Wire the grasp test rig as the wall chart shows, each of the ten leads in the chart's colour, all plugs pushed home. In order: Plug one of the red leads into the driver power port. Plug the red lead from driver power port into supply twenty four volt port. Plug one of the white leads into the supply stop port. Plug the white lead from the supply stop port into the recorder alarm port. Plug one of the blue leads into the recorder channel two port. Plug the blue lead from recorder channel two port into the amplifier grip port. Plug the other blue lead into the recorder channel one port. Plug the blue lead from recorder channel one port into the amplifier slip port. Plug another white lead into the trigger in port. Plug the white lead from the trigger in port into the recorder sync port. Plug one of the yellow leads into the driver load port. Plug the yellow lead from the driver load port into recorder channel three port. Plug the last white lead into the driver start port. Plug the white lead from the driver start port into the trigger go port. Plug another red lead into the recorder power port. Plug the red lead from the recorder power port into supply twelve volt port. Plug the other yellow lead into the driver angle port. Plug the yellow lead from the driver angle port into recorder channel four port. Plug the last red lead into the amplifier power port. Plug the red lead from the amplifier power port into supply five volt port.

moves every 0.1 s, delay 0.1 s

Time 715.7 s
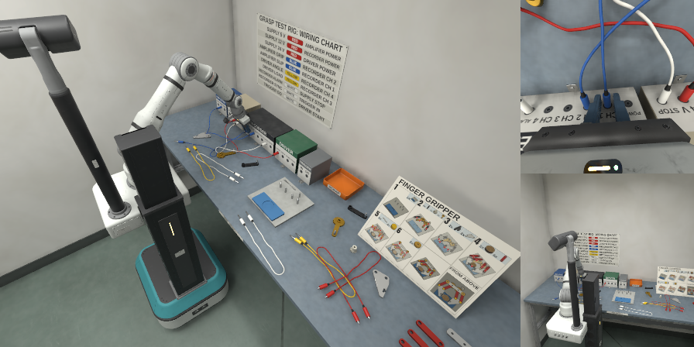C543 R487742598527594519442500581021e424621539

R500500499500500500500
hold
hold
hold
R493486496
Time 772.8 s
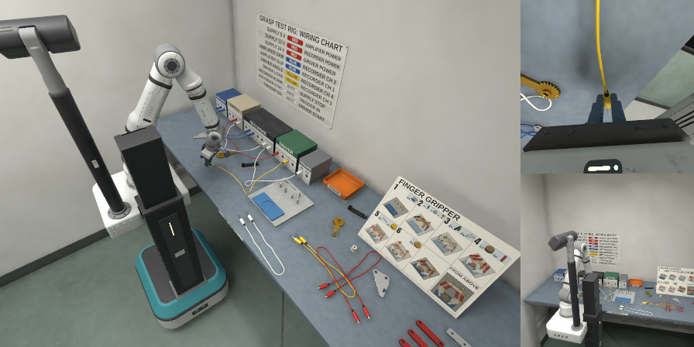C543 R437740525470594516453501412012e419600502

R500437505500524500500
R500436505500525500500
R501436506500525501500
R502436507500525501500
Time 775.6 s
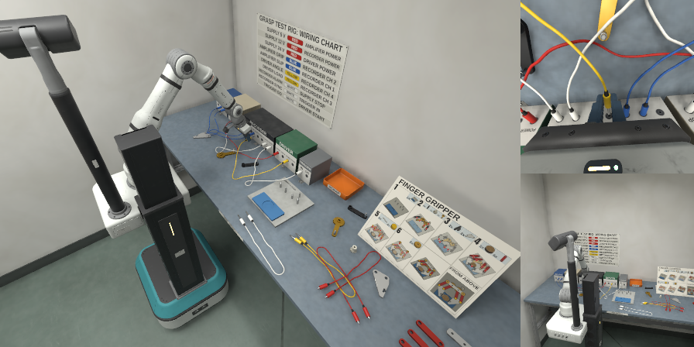C543 R489741575528594520441500581012e426613526

R508504505
R505502504
R505500504
R507500505
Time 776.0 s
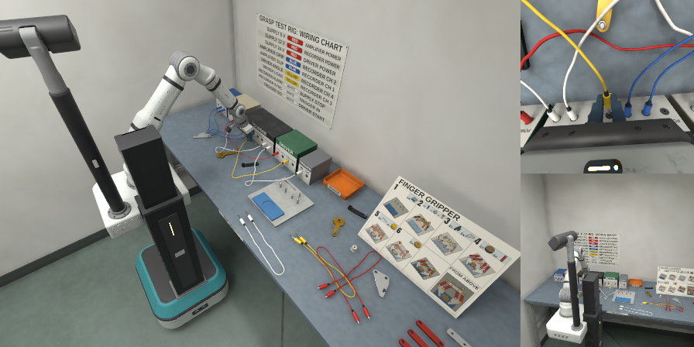C543 R492742577528594519442501582012e428616528

R510500507
R512500508
R512500509
R514500510
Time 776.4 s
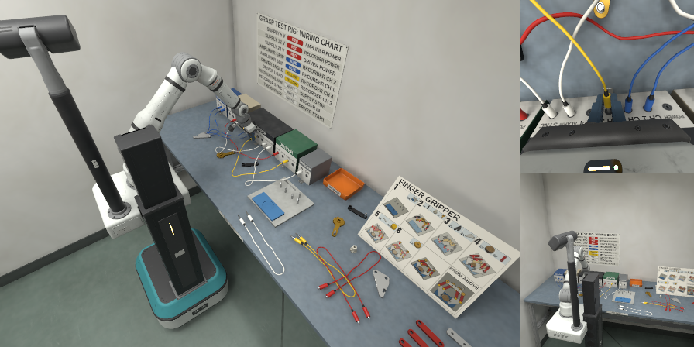C543 R495742579527594519442501582012e430618529

R513500509
R513500509
hold
hold
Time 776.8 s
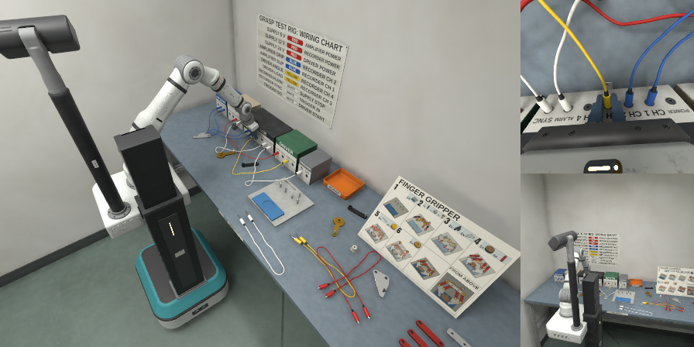C543 R499742582526595518442501581012e431621531

hold
R506500504
R503500502
R500500500
R499500499501500499500
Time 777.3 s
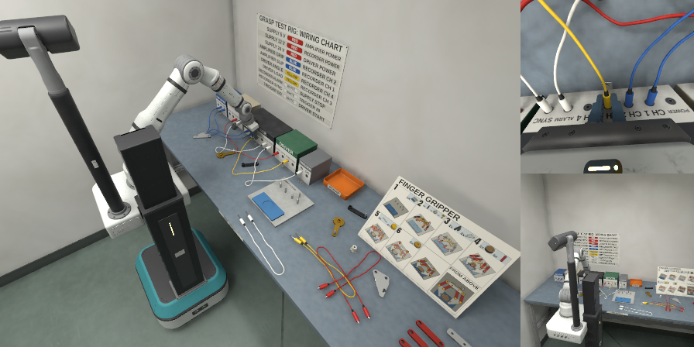C543 R499742582527595518442500581012e431621531

hold
hold
R499499499500500500515
hold
hold
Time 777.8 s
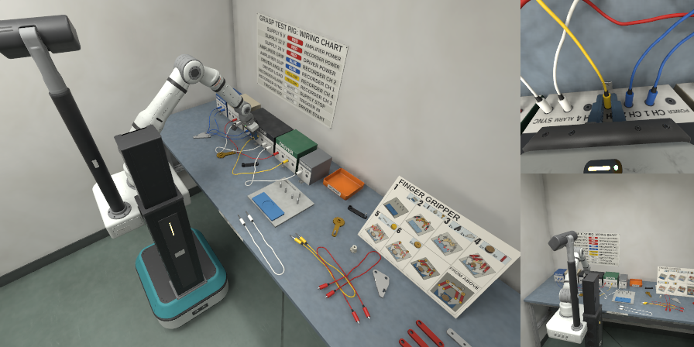C543 R499743582527594519442500581012e431620530

hold
hold
hold
hold
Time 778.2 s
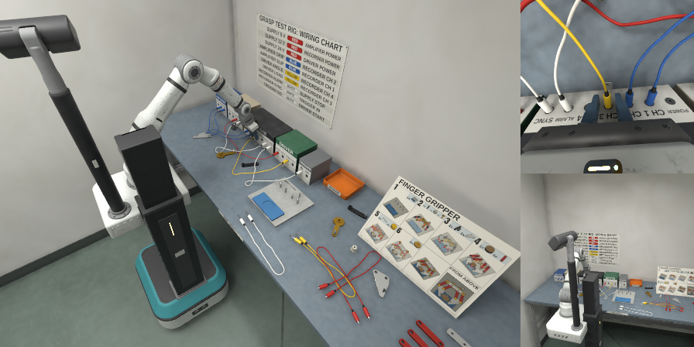C543 R498742581527594519442500581027e431620530

hold
R493487495
R486474488500498500500
R478468477500490500500
R473471469500482500500
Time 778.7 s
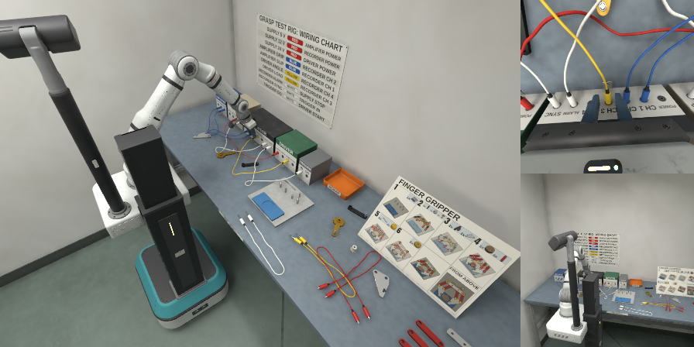C543 R495737579527594520441500581027e427615527

R471479466500477500500
R471486465499473501500
R472493463499471501500
R472497461500471501500
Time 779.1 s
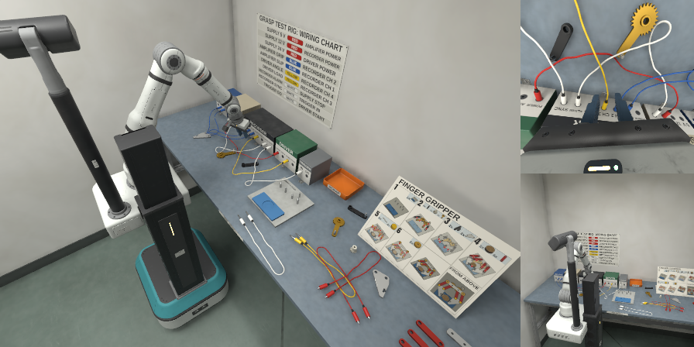C543 R482726563518594528415500552027e419603514

R471498460500471501500
R471499461500470500500
R471501460499470500500
R471501459499470501500
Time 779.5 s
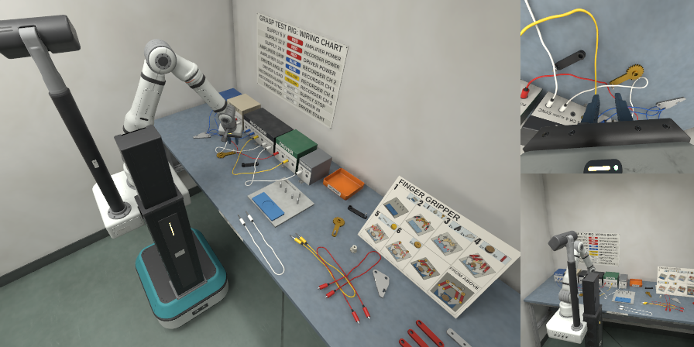C543 R469726546504594534401500511027e414598503

R472500460500470501500
R472500459500470500500
R471500459499470500500
R471500459499470501500
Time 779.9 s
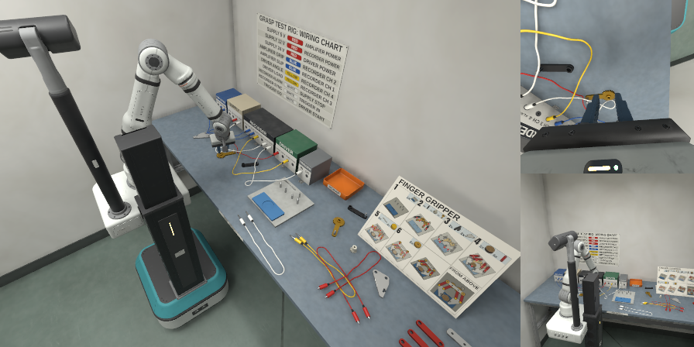C543 R456726528489594533406501467027e411595495

R473500460499471501500
R475500462499474500500
R478500467499480500500
R482500473499486500500
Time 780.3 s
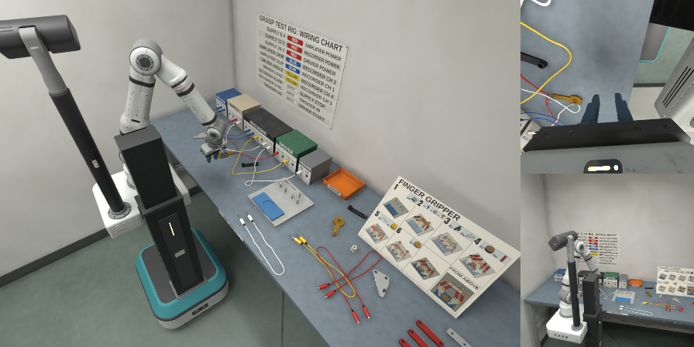C543 R444726511478594526426501432027e407593489

R490500483499493501500
hold
R501501499499499500500
hold
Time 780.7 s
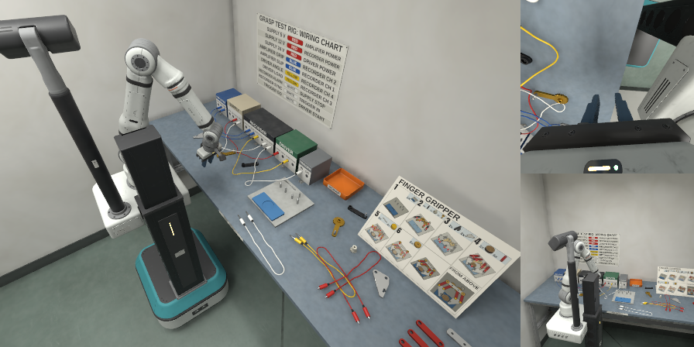C543 R441726505475594523433500426027e405592487

R500500500
B495500504
B487500512
B478499524
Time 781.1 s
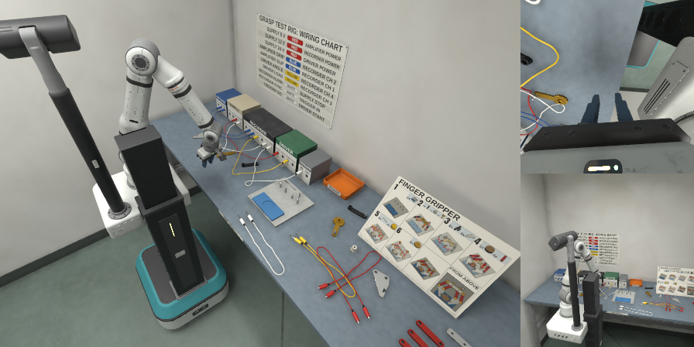C543 R442726504475594522433500426027e406592486

B469499535
R500500500 B462498543
B459498549
B458497553
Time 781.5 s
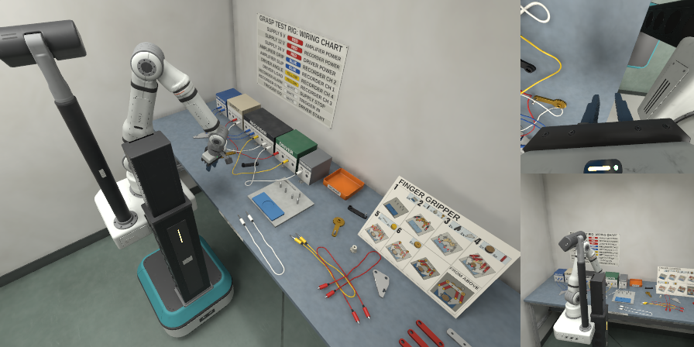C543 R447726497473594520439500421027e412592478

R499500501 B458496552
B461495546
B468495539
B476493523
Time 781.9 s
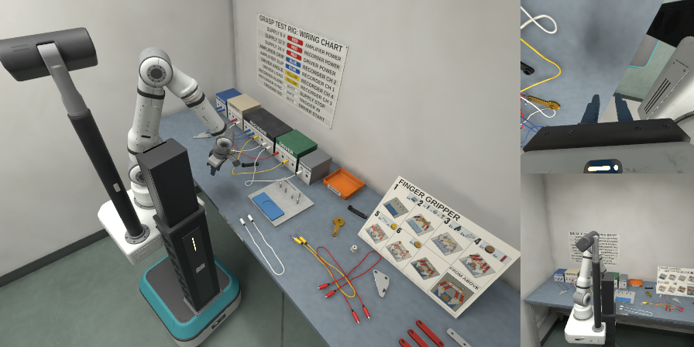C543 R452726491471594517449500414027e421592467

B487491504
R500500501 B495490492
B497490483
B494490471
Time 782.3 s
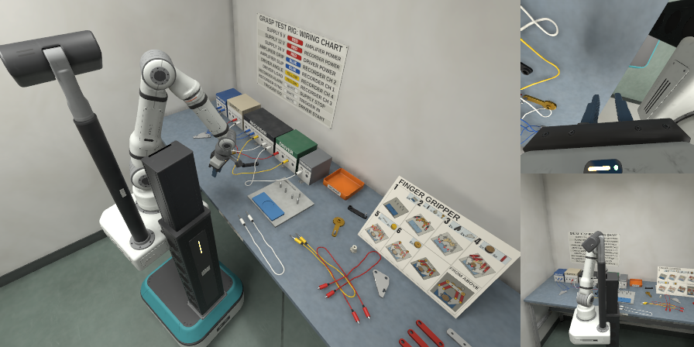C543 R454726489470594515454500411027e424592462

B491491455
R501500499 B489491436
B486492420
B483494406
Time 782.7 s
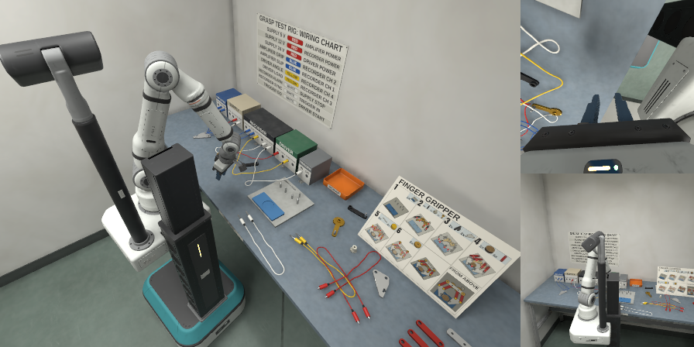C543 R460726483471594518447500415027e428592459

R501500498 B481494395
R501500500500501500500 B481495384
B481498381
B482499382
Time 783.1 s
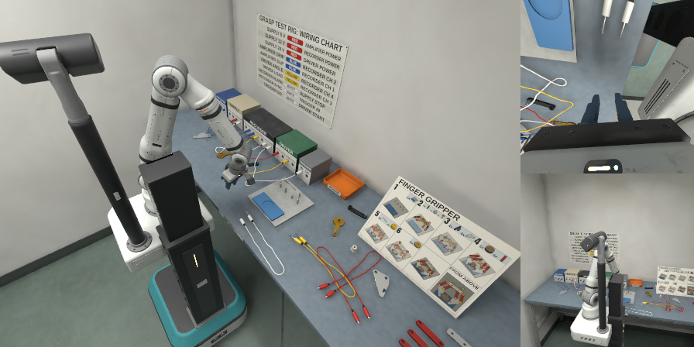C543 R474726466475594523431500428027e436592450

B484501389
B485505403
B487507418
B491507431
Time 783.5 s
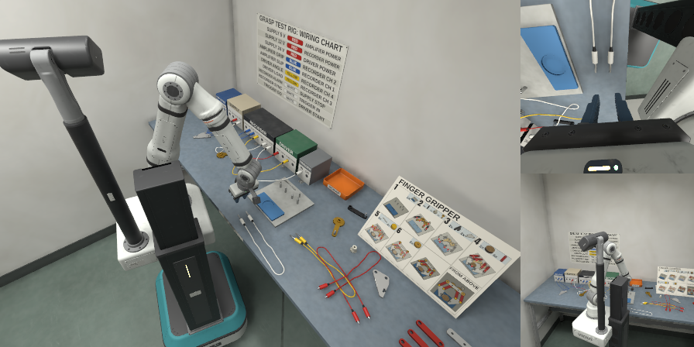C543 R484726446481594528417500445027e445592439

B493510452
R498500500 B496512476
hold
R500500504500499500500
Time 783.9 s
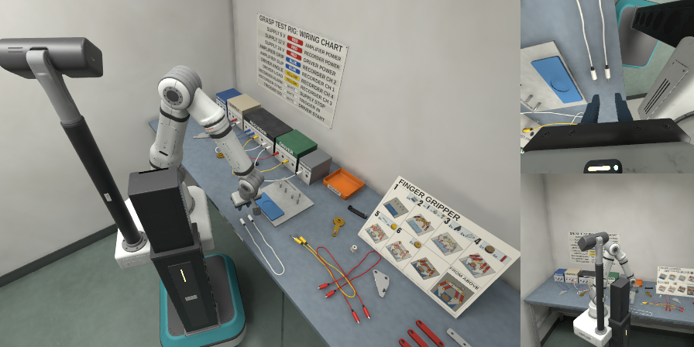C543 R487726438484594530412500453027e448592433

hold
hold
hold
hold
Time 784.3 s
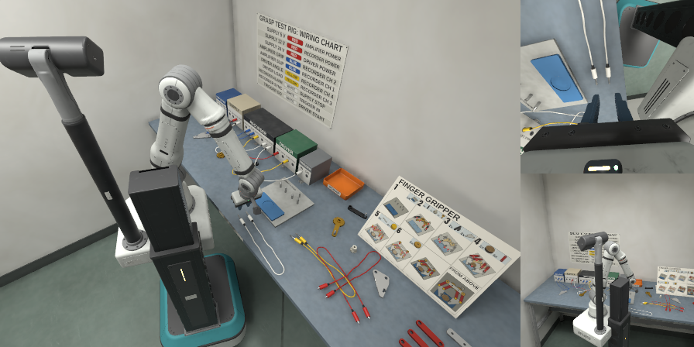C543 R487726439484594530412500453027e448592434

hold
hold
hold
R499514501 B500500500
R497529501
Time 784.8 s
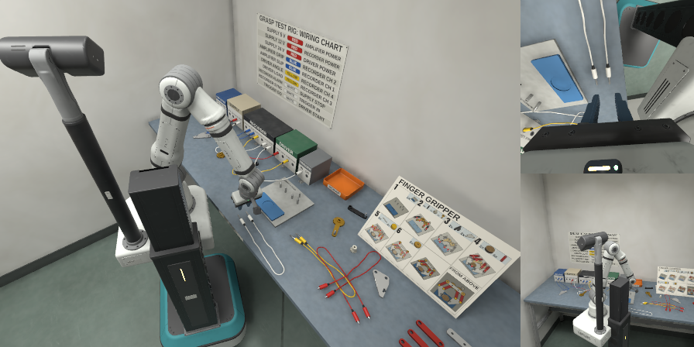C543 R487726439484594530412500453027e448592434

R497538501500499500500
R497540499
R497537500
R498531501
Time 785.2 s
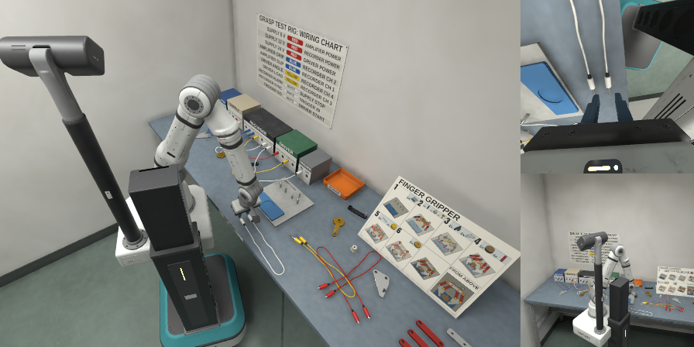C543 R486741439484594530412500452027e463599430

R499523500
R500516499
R500510500
R500505500
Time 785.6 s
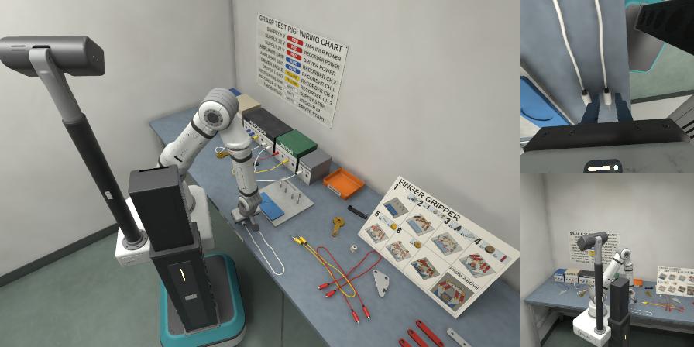C543 R486752439484594530412500453027e474606427

R500502500
R500501500500499500472
hold
hold
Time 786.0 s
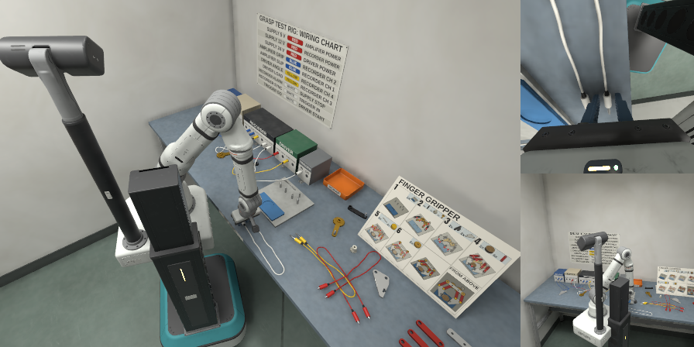C543 R486753439484594530412501452027e475607427

hold
hold
hold
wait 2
R500485502500501500500
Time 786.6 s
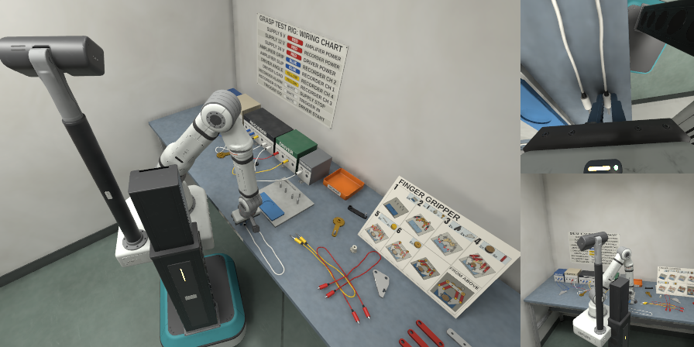C543 R486753439484594530412501452012e475607427

R501468503500503500500
R502453504500505500500
R503445505500508501500
R504441505500510501500
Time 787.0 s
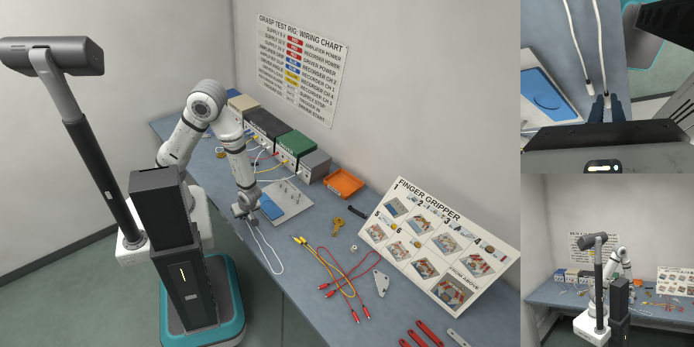C543 R487741440486594531410501456012e462599431

R504440505500511500500
R504439505500511500500
R504439505501511501500
R504439505501511501500
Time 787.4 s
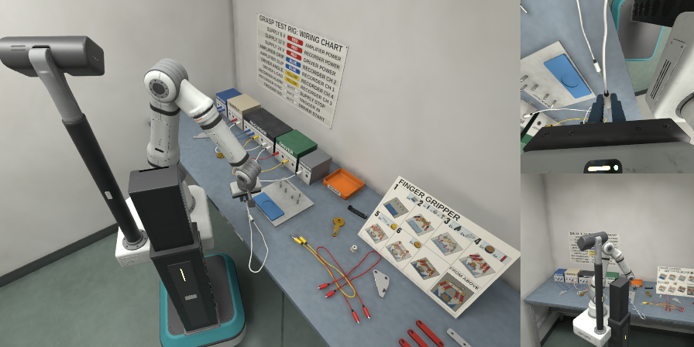C543 R488714442491594532404500470012e434588437

R505439505500511500500
R505438506500511500500
R505438507501511500500
R507439508501511501500
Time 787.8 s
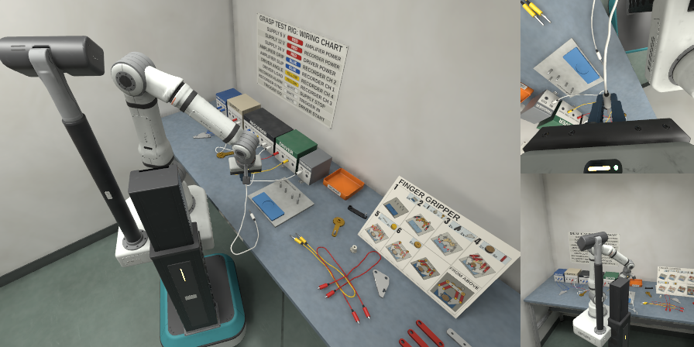C543 R490687444496594533401501487012e412587442

R509440511501511501500
R511442516501511500500
R514444521501511500500
R519450529500511500500
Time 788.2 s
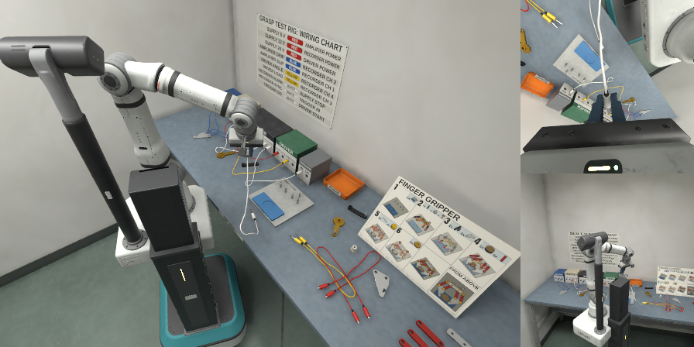C543 R493664448501594534400500502012e402588443

R524459538500512500500
R528476546501511500500
R530493551502511500500
R531510551501511500500
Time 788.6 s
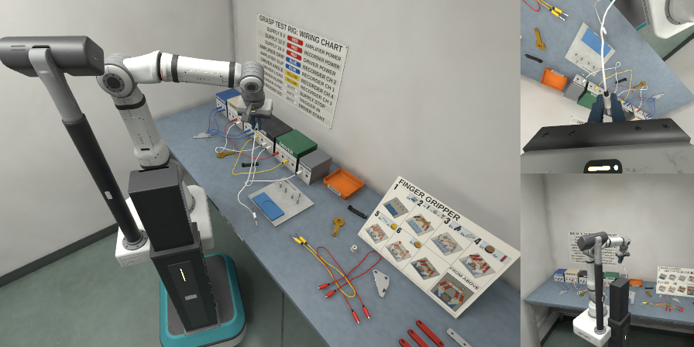C543 R502644465507594532402500521012e405587441

R529523549501511499500
R526535544501511499500
R523543539501511499500
R520549533501511499500
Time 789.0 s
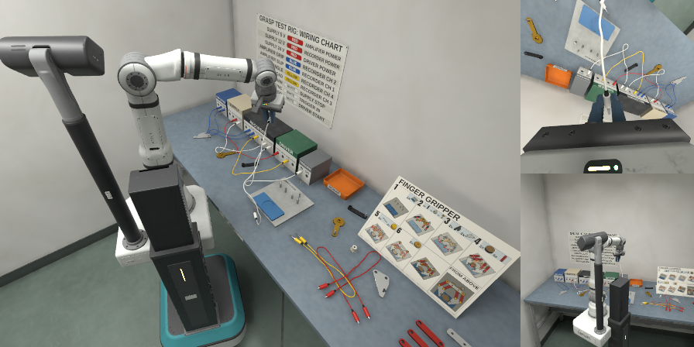C543 R515653485512594531407500537012e418587442

R517553528501512500500
R514556524501512500500
R512558521500511499500
R511559517500511499500
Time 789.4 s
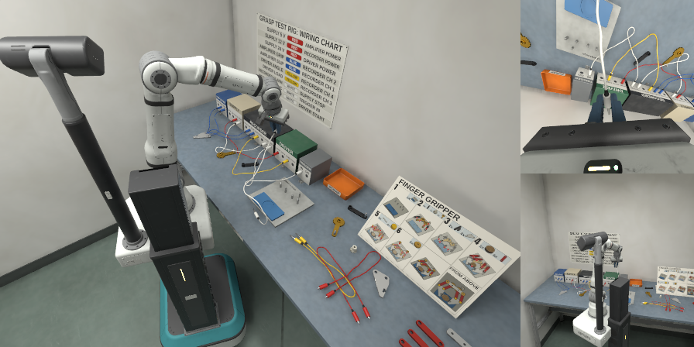C543 R522672497517594529414500551012e431588448

R509560515500511500500
R509561514500511500500
R508561513500511500500
R507561512501511500500
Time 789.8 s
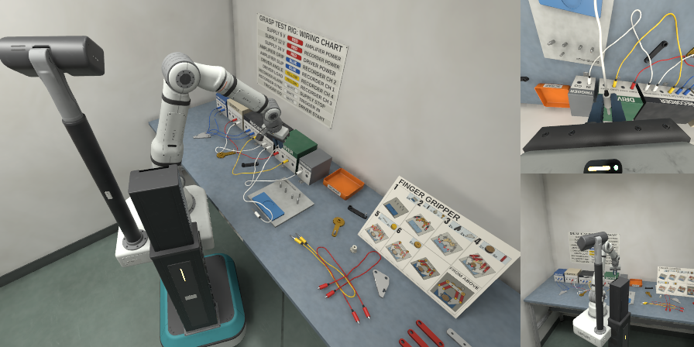C543 R527701505522594525425500566012e445592456

R508560512501511499500
R508558512500510499500
R506554511500509500500
R505543509500506500500
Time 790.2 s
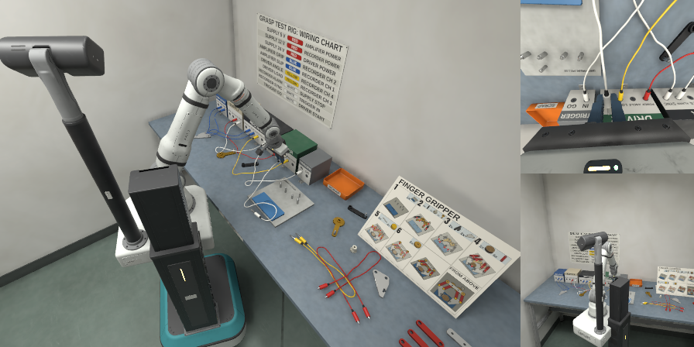C543 R531727510526594522436500577012e461601468

R504532506500504500500
R502517503
hold
R499500500
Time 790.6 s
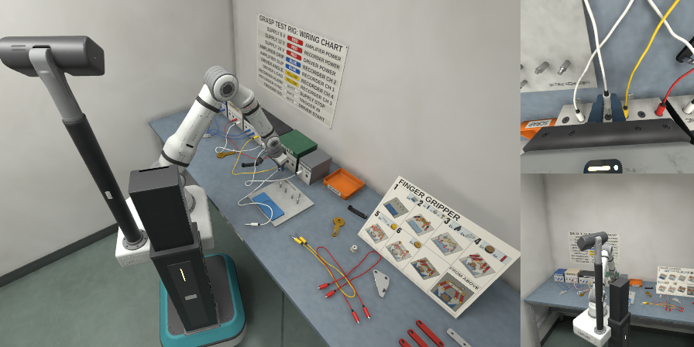C543 R533741513527594520442500581012e470609475

hold
hold
hold
hold
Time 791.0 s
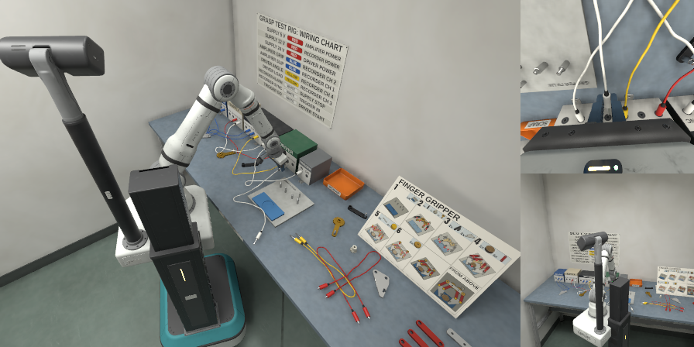C543 R532741513528594520442500581012e470609475

hold
hold
R507502502
R514504505
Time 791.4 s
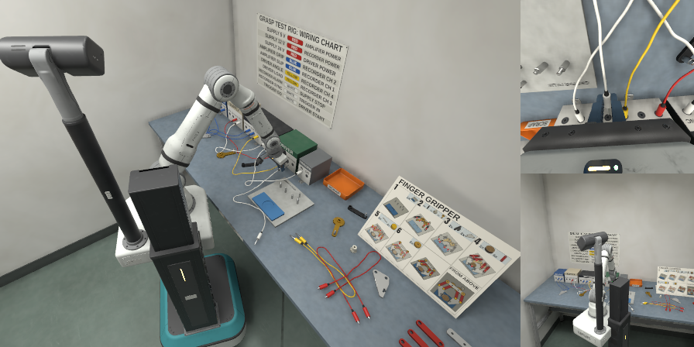C543 R532741513527594520442500581012e470609475

R512503505
R507501504
R505499504
R507500505
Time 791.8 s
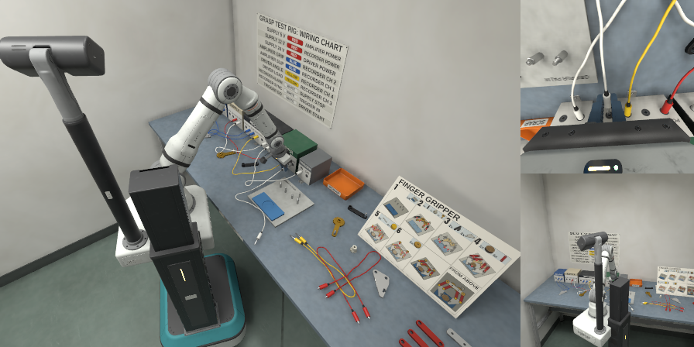C543 R537742515527594520442500581012e473612476

R510500507
R512499508
R513499509
R514500510
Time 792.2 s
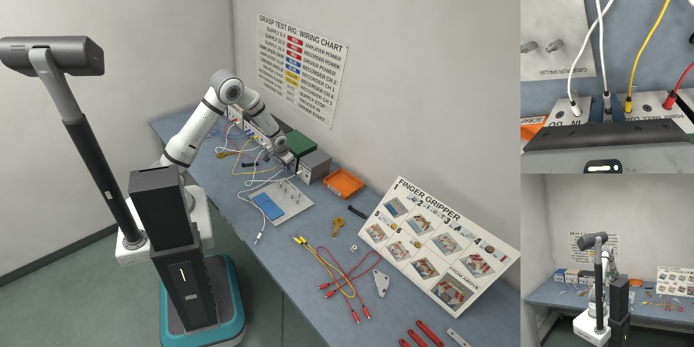C543 R540742517527594519442500581012e475614477

R513500509
R513500509
hold
hold
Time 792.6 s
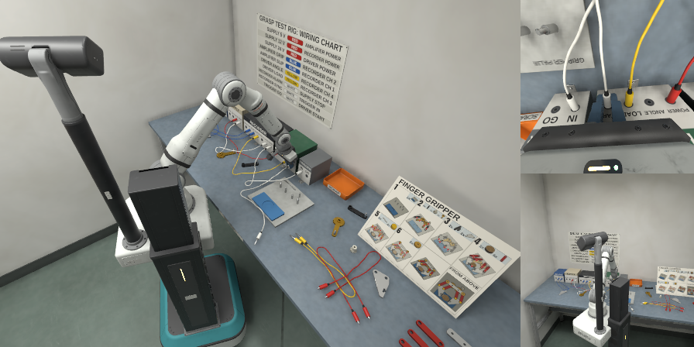C543 R544742520526595519442500581012e476616479

hold
R506499503
R502499501
R500499499
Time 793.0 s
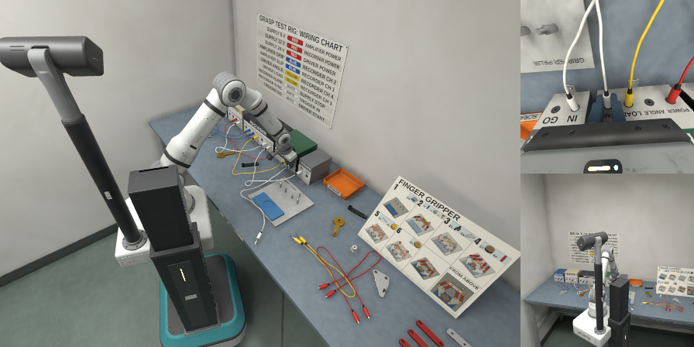C543 R544742520526595519442500581012e476616479

R499499499
hold
hold
R499499498500500500516
hold
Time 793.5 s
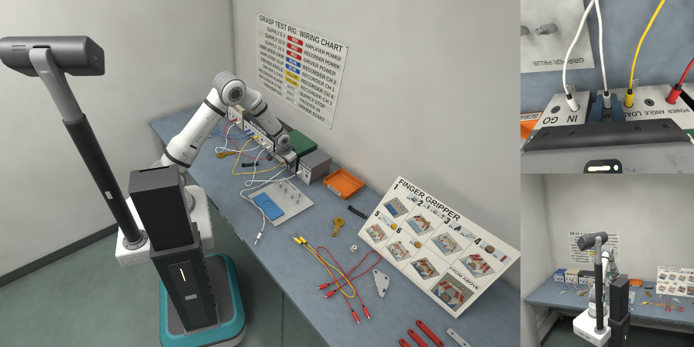C543 R544743520527594520442500581012e476615478

hold
R499499499
hold
hold
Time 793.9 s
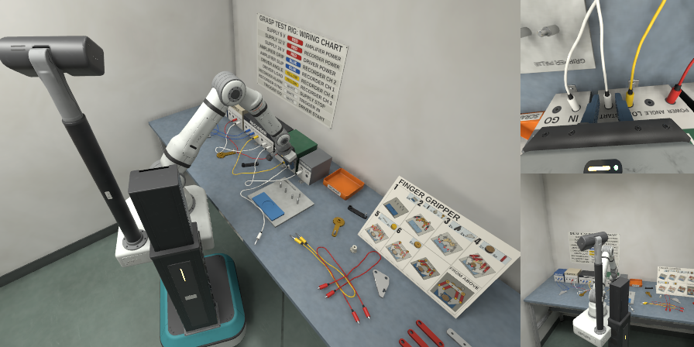C543 R543742520527594520442500581028e476615478

hold
hold
R493486494
R486471486500503500500
R482465476500512500500
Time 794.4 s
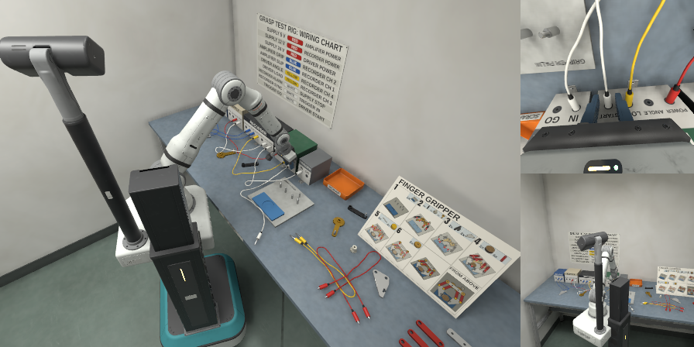C543 R543742520527594520442500581028e474613477

R482468468500521500500
R484475465500527500500
R485481464500530500500
R486486463499531501500
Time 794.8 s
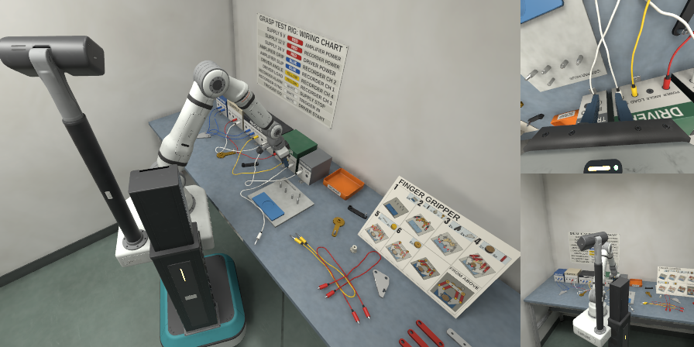C543 R536728508531594513461500592028e462602469

R487489462499531501500
R488491460500531500500
R488493460500531500500
R487496460499531500500
